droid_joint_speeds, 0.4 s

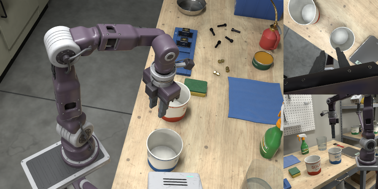R joints -19 -2 -31 109 1 74 -17, 350 -92 254, 0 4 -100, 7 -100 -4, 32. Camera -40 -573 1081, 36 52 -78, 84 -55 2

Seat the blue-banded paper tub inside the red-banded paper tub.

[0.59, 0.60, -0.29, 0.00, 0.41, -0.41, -1.12, 0.71]
